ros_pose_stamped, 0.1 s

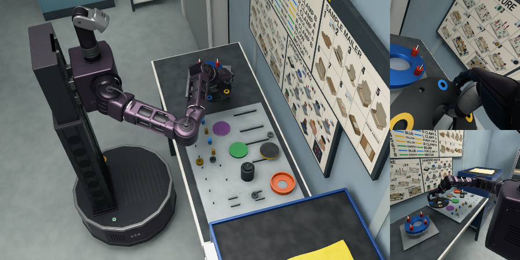R 535 -78 141, 13 6 -99, 94 33 14, 44, tips 13 11 104, 20 67 105, 5 67 105, -9 36 47, -18 35 42. Base. Camera 129 -1400 1577, 12 61 -78, 96 -28 -7
pose: {position: {x: 0.5345, y: -0.0784, z: 0.1406}, orientation: {x: 0.578, y: 0.813, z: 0.060, w: 0.035}}
gripper: {position: 0.0435}
thumb: {thumb_x: 0.0131, thumb_y: 0.0109, thumb_z: 0.1043}
index: {index_x: 0.0205, index_y: 0.0672, index_z: 0.1053}
middle: {middle_x: 0.0052, middle_y: 0.0669, middle_z: 0.1053}
ring: {ring_x: -0.0089, ring_y: 0.0357, ring_z: 0.0470}
little: {little_x: -0.0183, little_y: 0.0348, little_z: 0.0424}
base: {forward: 0.0000, left: 0.0000, turn_left: 0.000}

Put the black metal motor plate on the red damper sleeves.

pose: {position: {x: 0.5379, y: -0.0571, z: 0.1423}, orientation: {x: 0.560, y: 0.826, z: 0.061, w: 0.033}}
gripper: {position: 0.0290}
thumb: {thumb_x: 0.0154, thumb_y: 0.0409, thumb_z: 0.0963}
index: {index_x: 0.0187, index_y: 0.0503, index_z: 0.1023}
middle: {middle_x: 0.0052, middle_y: 0.0513, middle_z: 0.1010}
ring: {ring_x: -0.0086, ring_y: 0.0355, ring_z: 0.0469}
little: {little_x: -0.0180, little_y: 0.0348, little_z: 0.0424}
base: {forward: -0.0002, left: -0.0001, turn_left: 0.000}
